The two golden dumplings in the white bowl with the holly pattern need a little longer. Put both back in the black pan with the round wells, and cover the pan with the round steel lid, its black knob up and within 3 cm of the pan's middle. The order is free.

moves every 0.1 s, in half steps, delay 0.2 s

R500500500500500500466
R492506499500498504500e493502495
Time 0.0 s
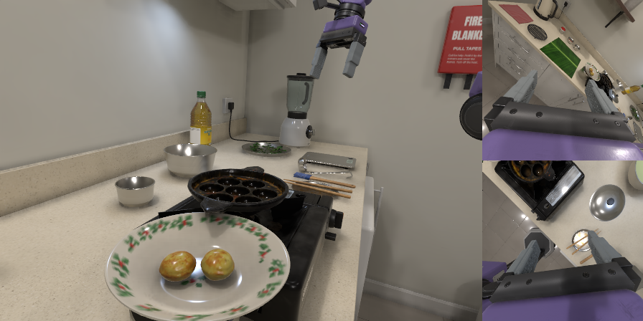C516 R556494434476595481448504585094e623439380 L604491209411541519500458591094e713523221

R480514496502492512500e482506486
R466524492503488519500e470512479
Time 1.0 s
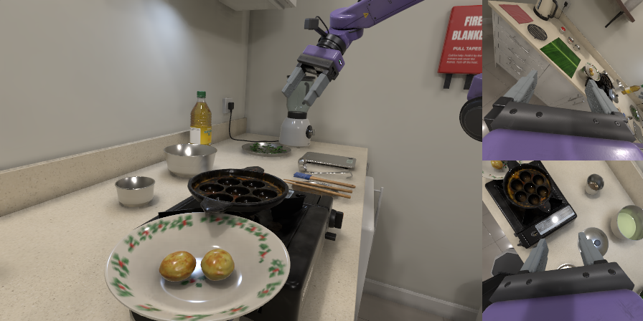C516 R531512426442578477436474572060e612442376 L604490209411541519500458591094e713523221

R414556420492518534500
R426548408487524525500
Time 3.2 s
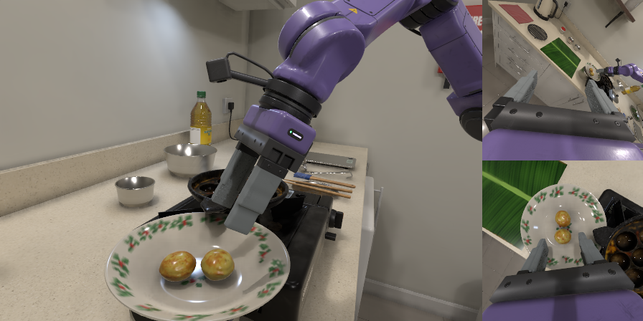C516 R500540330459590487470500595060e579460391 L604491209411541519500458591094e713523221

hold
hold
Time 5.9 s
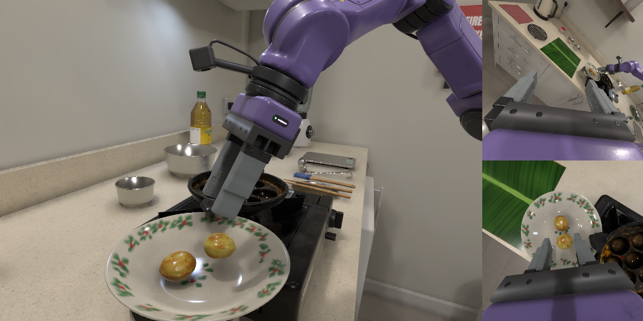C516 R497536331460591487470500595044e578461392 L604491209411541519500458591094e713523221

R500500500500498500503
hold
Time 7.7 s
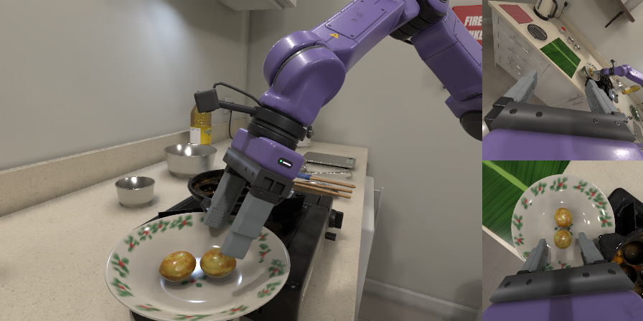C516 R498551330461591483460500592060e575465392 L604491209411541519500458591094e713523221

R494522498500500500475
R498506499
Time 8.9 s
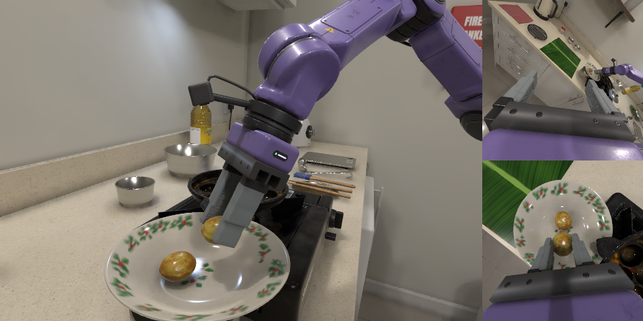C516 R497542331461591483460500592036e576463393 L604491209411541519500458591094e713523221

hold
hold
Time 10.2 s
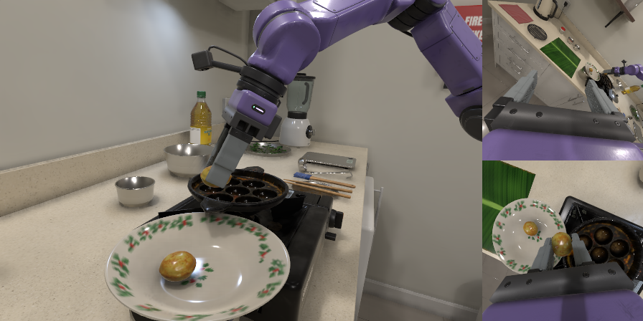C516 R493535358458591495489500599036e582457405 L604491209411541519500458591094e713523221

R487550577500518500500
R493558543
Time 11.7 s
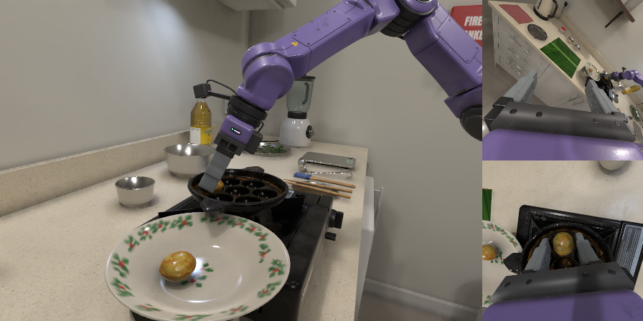C516 R490546377458591503507500600050e580460409 L604491209411541519500458591094e713523221

R503476499
R506452492500498500509
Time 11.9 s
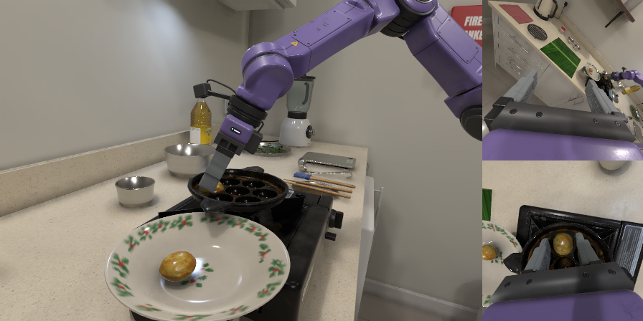C516 R490546377458591503507500600050e580460409 L604491209411541519500458591094e713523221

R507438464500492500500
R504440428500484500500
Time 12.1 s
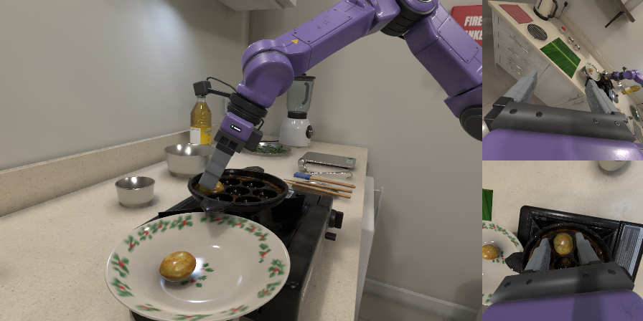C516 R490543376458591503507500600059e581458410 L604491209411541519500458591094e713523221

R501462396500474500500e494500458
R495484378499466502500
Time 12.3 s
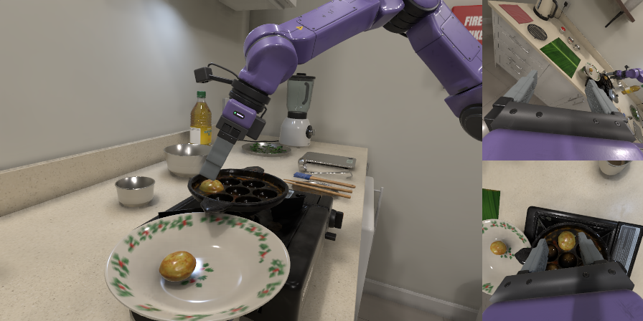C516 R491537371458591501503500600059e582457408 L605490209411541519500458591094e713523221

R494500371499460502500
R495504369499458502500
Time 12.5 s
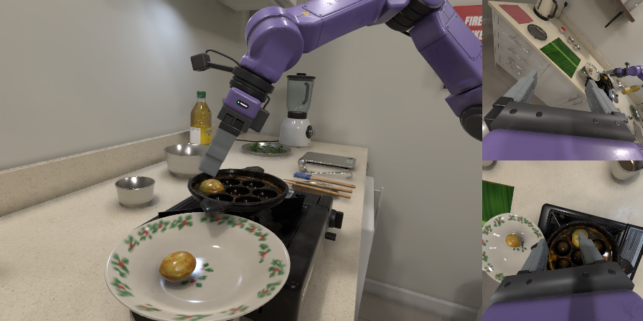C516 R490535361458591497493500600059e581458404 L605491209411541519500458591094e713523221

R495512374499458502500
R496518381499460502500
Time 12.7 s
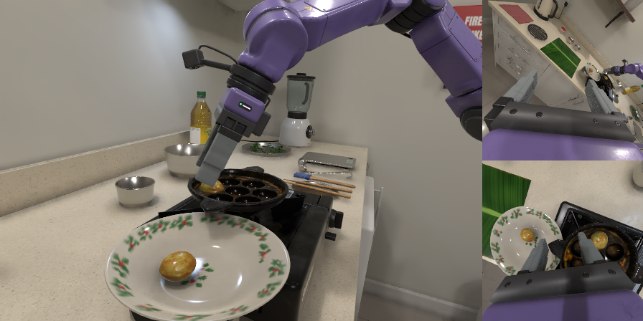C516 R490535349459591492480500598059e578460400 L604491209411541519500458591094e713523221

R498526403499466502500
R498528428499474502500
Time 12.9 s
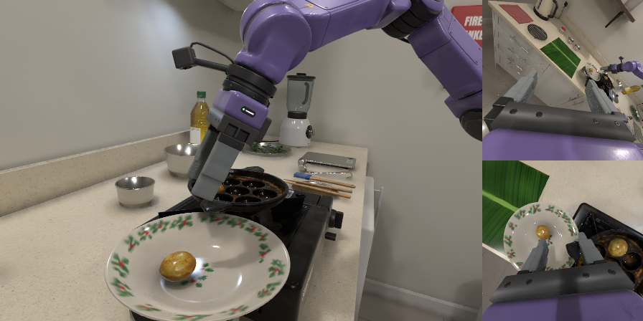C516 R489537338460591487468500595059e575464395 L604491209411541519500458591094e713523221

R500522459499484502500
hold
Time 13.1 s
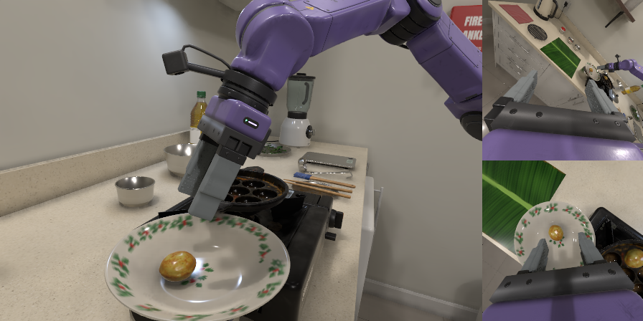C516 R489539331461591483460499592059e573467392 L604491209411541519500458591094e713523221

hold
hold
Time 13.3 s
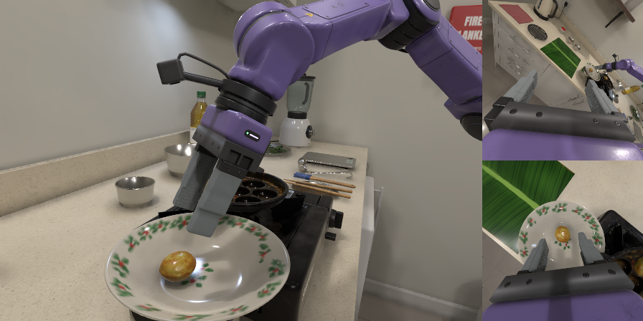C516 R489540328461590482457499590059e572468391 L604491209411541519500458591094e713523221

hold
R494522498
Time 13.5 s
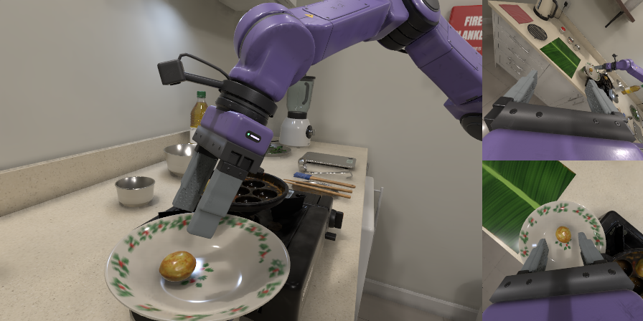C516 R489540329461590482457500590059e572468391 L604491209411541519500458591094e713523221

R487542495e488522486
R483562493498500499500e484530482
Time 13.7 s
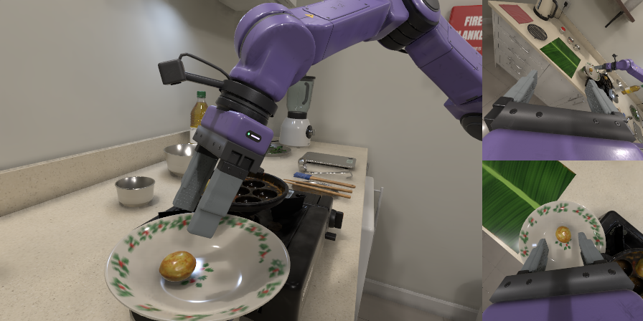C516 R489541328461590482457500590059e572469391 L604491209411541519500458591094e713523221

R480562491497500501500
R483558493
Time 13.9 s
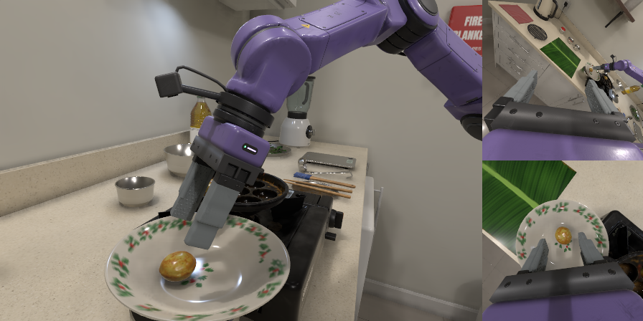C516 R488546328461590481457500590059e571471389 L605491209411541519500458591094e713523221

R487548495
R493532497
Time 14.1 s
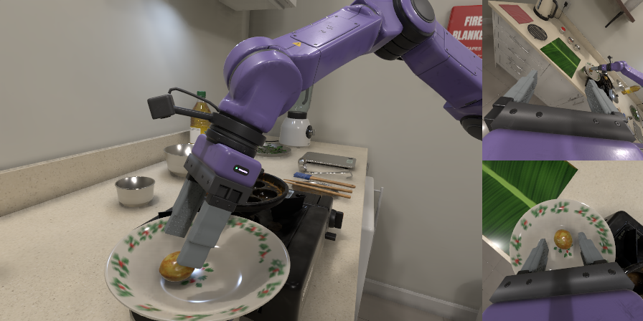C516 R486552327461590481457500590059e569475388 L604491209411541519500458591094e713523221

R496518498500500500474
R498504499
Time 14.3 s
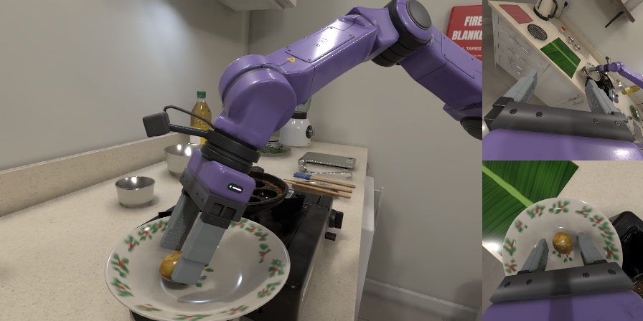C516 R485556327461590481457500590059e568477387 L604491209411541519500458591094e713523221

hold
R500496500
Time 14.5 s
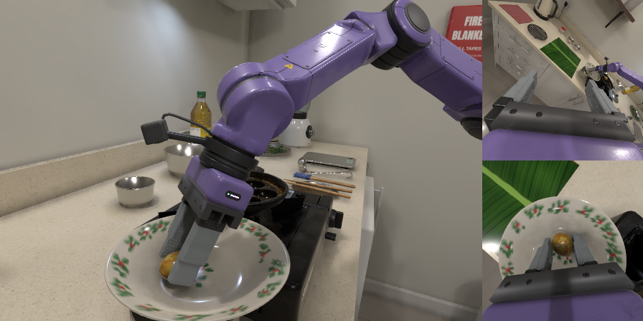C516 R485556327461590481457500590035e568477387 L604491209411541519500458591094e713523221

R500492500
R501476503
R500456504
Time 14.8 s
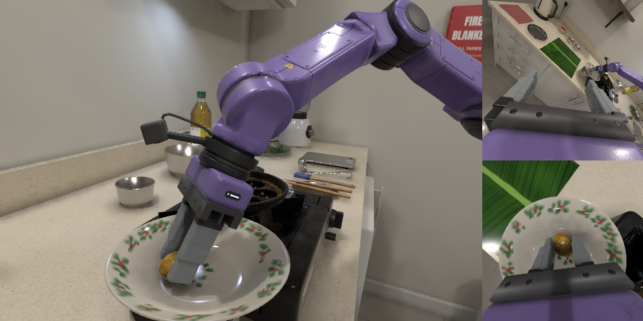C516 R485556326461590481457500590035e568477387 L604491209411541519500458591094e713523221

R503432508
R504418510
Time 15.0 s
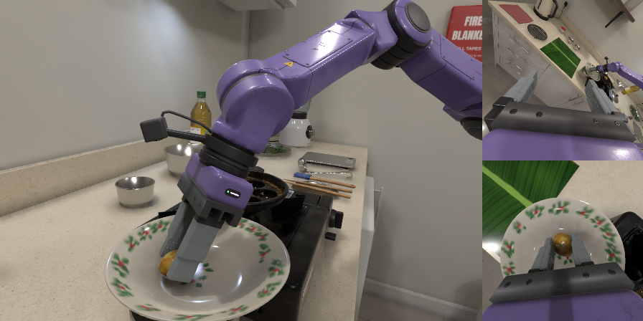C516 R485554327461590481457500590035e568476387 L604491209411541519500458591094e713523221

R506418511
R504432510
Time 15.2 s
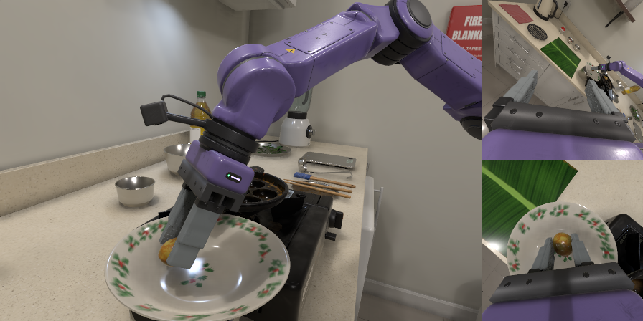C516 R485548327461590481457500590035e570473389 L604491209411541519500458591094e713523221

R503458508500500500500
R500480504
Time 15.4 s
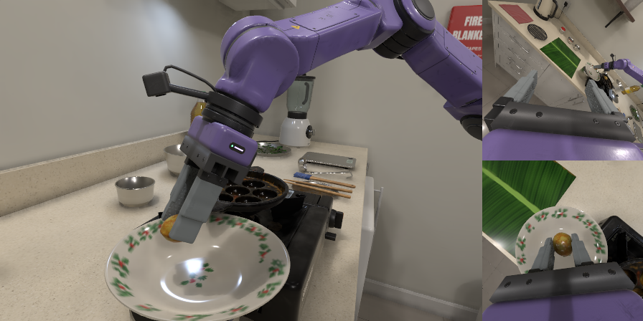C516 R486540328461590481457500590035e571470390 L604491209411541519500458591094e713523221

hold
hold
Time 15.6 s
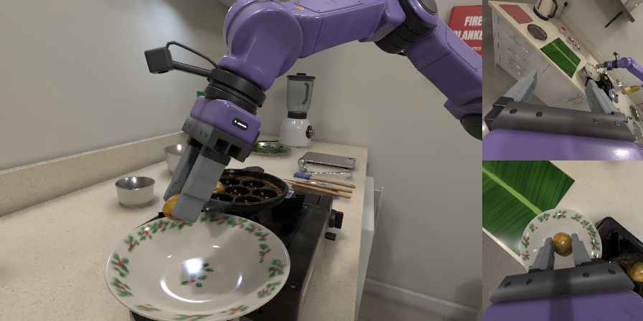C516 R486537329461590481457500590035e572469391 L605491209411541519500458591094e713523221

hold
R508500523500504500500
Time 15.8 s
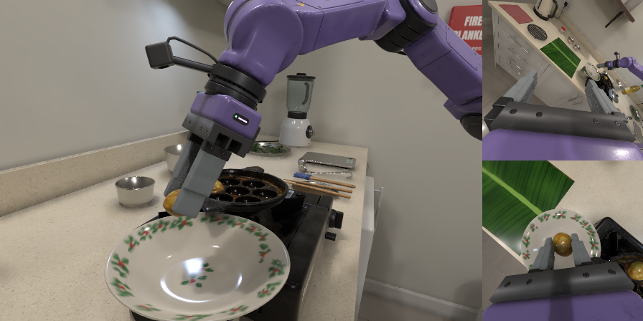C516 R486536329461590481457500590035e572469391 L604491209411541519500458591094e713523221

R518498549501510498500
R529496584501516498500e531456555
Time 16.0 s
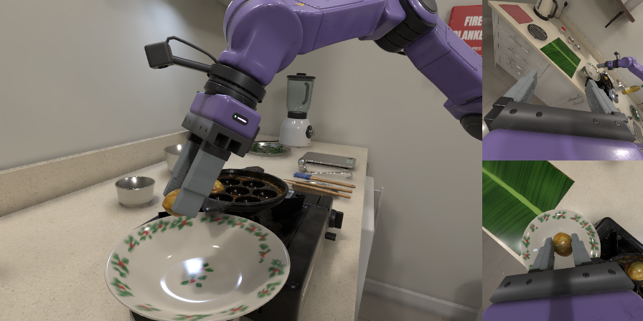C516 R486536330461590481457500590035e572469391 L604491209411541519500458591094e713523221

R537494607501520498500e542450566
R543494623502524496500e549448575
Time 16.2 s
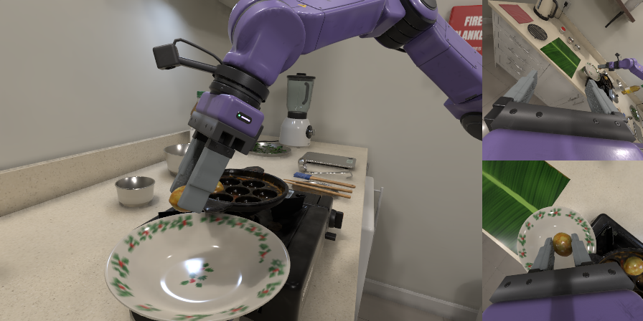C516 R488536336460590483461500592035e574465396 L604491209411541519500458591094e713523221

R546494628502524496500e551454578
R547496631502526494500
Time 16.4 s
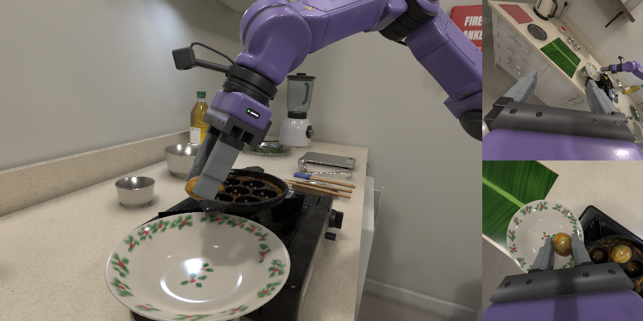C516 R492536347459590486467500595035e578461403 L604491209411541519500458591094e713523221

R546502628502524494500
R539524608502518496500
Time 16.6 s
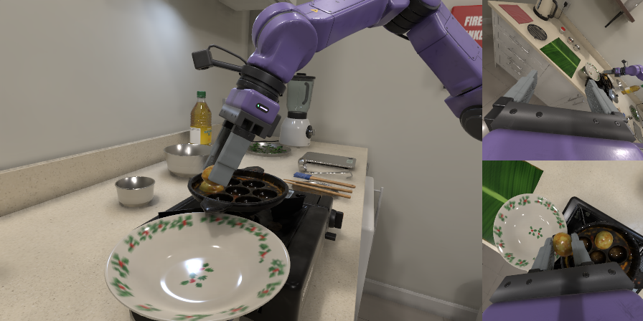C516 R496535358459591489475501597035e583457410 L604491209411541519500458591094e713523221

R528550582
R516560548503504499500
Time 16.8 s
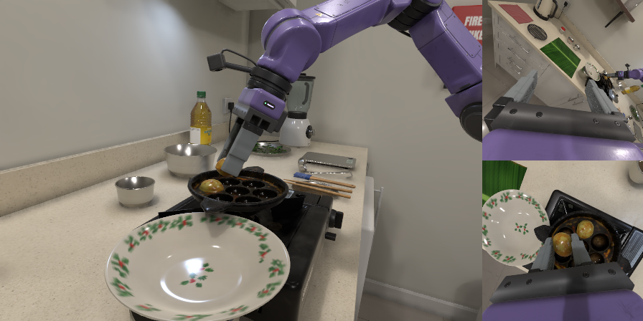C516 R500536369460591492481501598035e587455416 L604491209411541519500458591094e713523221

R506554522503502499500
R502536505
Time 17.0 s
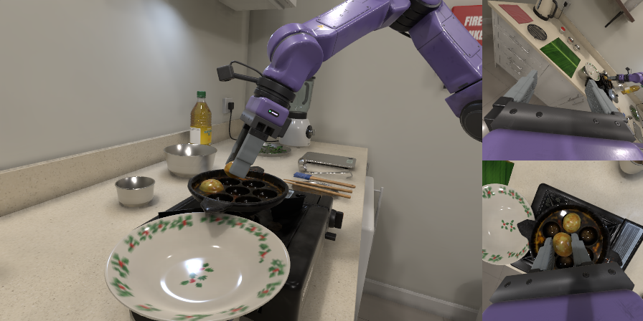C516 R502542374460591492482501598035e588456419 L605490209411541519500458591094e713523221

R500520500
hold
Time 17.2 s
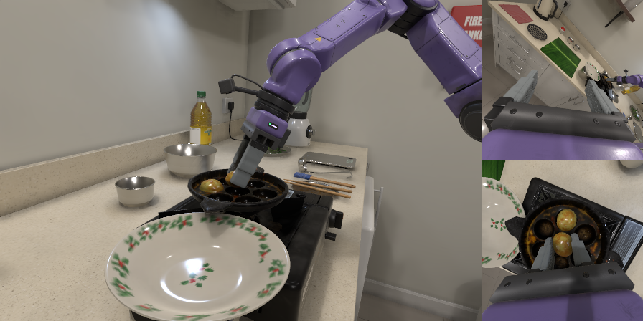C516 R502545375460591493483500599035e587456419 L604491209411541519500458591094e713523221

hold
hold
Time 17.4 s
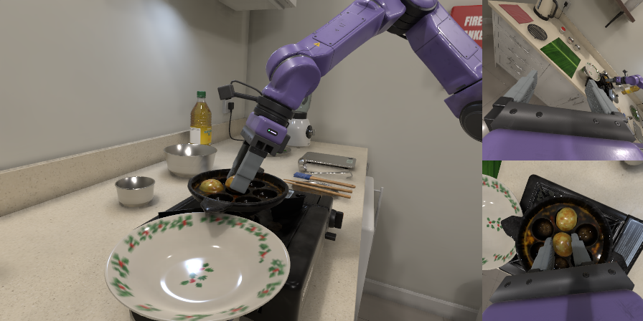C516 R502546375460591493483500599035e586457418 L604491209411541519500458591094e713523221

hold
hold
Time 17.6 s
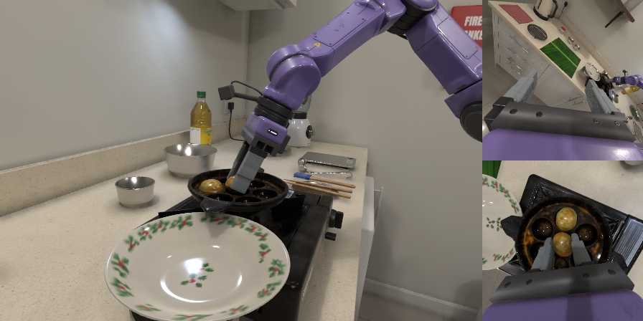C516 R502546375460591493483500599035e586457418 L604491209411541519500458591094e713523221

R501500498500500500516
hold
R502500501
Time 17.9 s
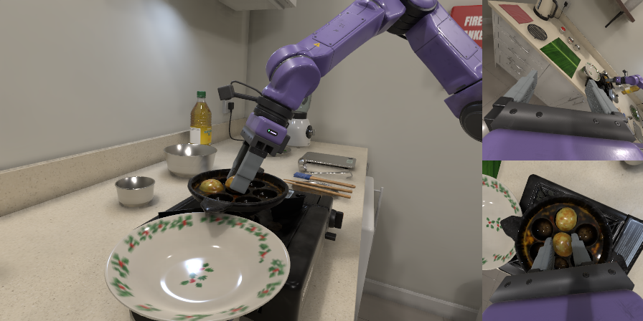C516 R502546375460591493483500599036e586457418 L604491209411541519500458591094e713523221

hold
R501484503
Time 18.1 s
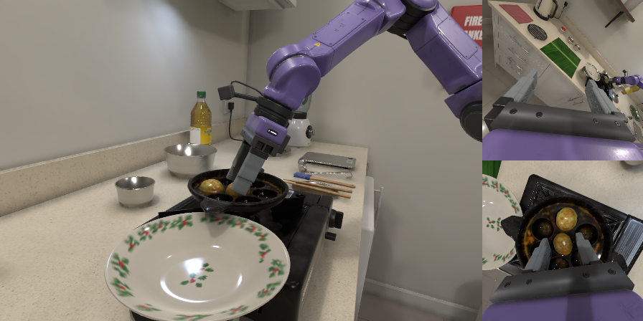C516 R502546375460591493483500599051e586457418 L604491209411541519500458591094e713523221

R505458504
R508440527500504500509e533482520
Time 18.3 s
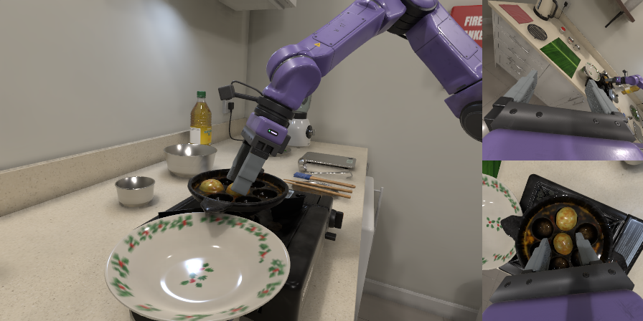C516 R502546375460591493483500599051e587457419 L604491209411541519500458591094e713523221

R510438563500508500500e545482537
R510456600500516500500e547488548
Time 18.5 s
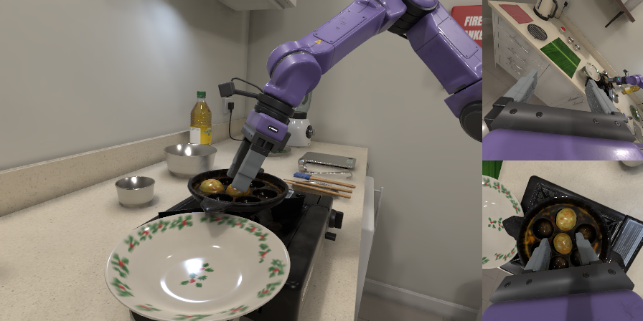C516 R502542375460591493483500599055e589455420 L604491209411541519500458591094e713523221

R509476623500522500500e545496554
R506494635500526500500e540500550
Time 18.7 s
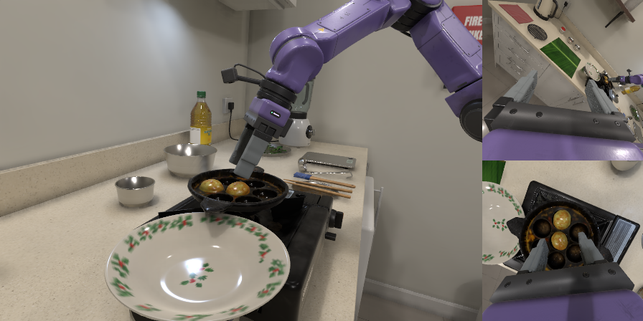C516 R503537381460591494486500599060e594454424 L604491209411541519500458591094e713523221

R507504638501528498500e538492529
R507506638501528498500e534472482
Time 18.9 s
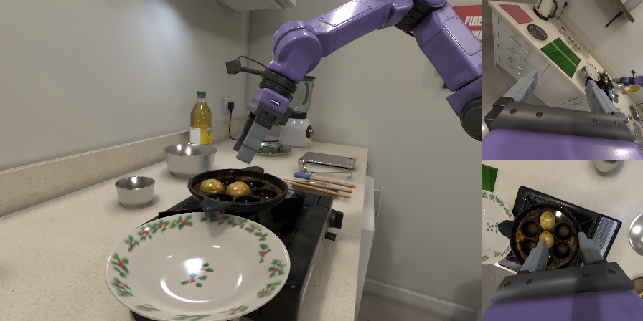C516 R504535392459591497493500600060e598454429 L605491209411541519500458591094e713523221

R507504638502530501500e527462453
R505502637501530503500e516470457
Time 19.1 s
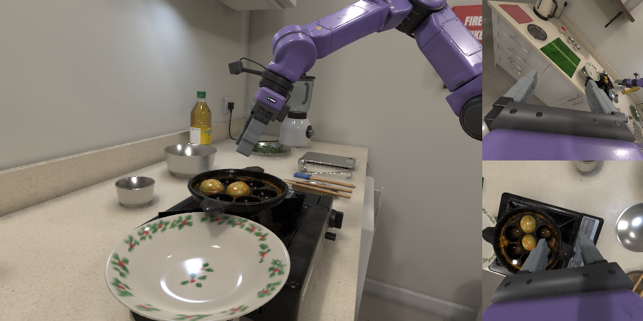C516 R505535404459591500501501600060e601452430 L604490209411541519500458591094e713523221

R505508637502530501500e507488483
R507522638502530501500e497504507
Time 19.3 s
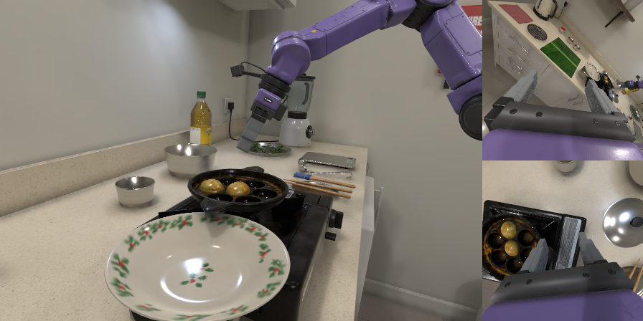C516 R505536417459591504510500599060e603449426 L604491209411541519500458591094e713523221

R508534636502530501500e491514520
R508548629502530501500e484522528
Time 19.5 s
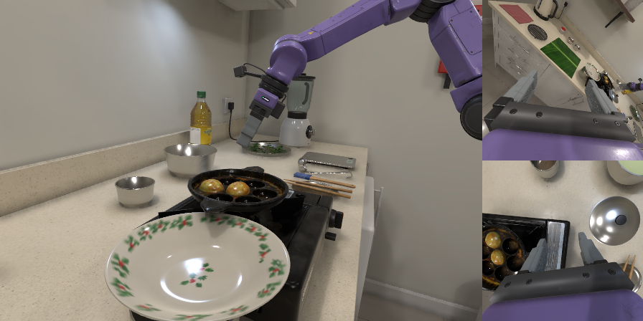C516 R506536428460591507519500598060e603449426 L605491208411541519500458591094e713523221

R508556625502528501500e477528529
R509564617502528501500
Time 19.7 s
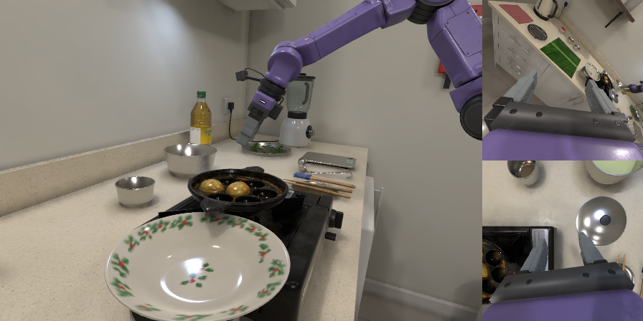C516 R506540441460591511528500596060e602451429 L604491209411541519500458591094e713523221

R508566610502528501500
R508562595500524500500
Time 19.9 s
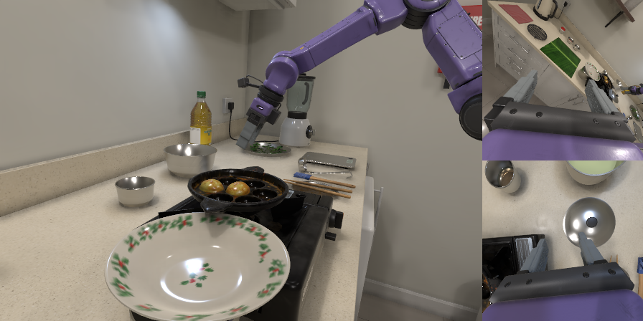C516 R507545452461591515536500593060e600454432 L604491209411541519500458591094e713523221

R505550574500520500500
R503532549
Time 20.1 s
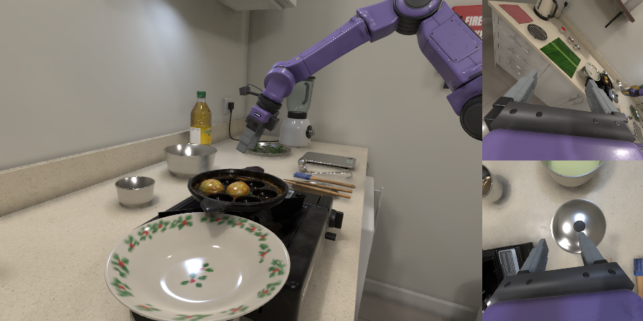C516 R508551461462591518544500590060e597457434 L604491209411541519500458591094e713523221

R501516522502506501500
R501504507
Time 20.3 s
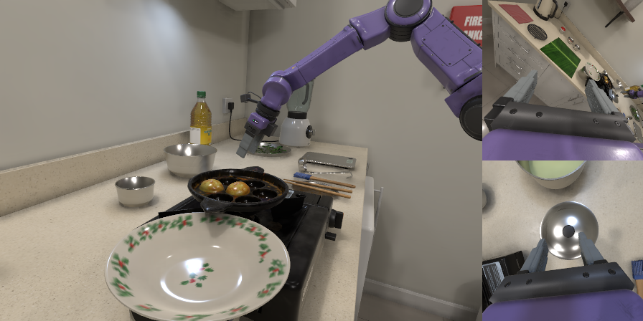C516 R508555468464591520549500587060e596460436 L604491209411541519500458591094e713523221

hold
hold
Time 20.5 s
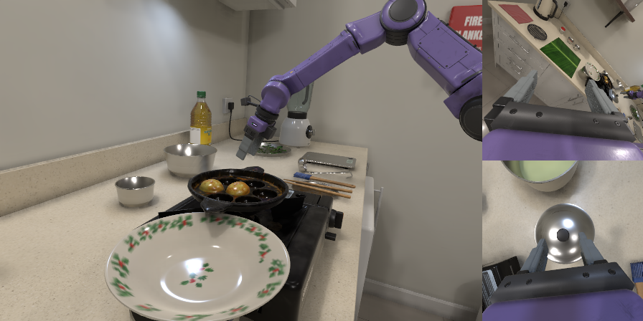C516 R508556470464591521550500587060e595460436 L604491209411541519500458591094e713523221

hold
R495520502
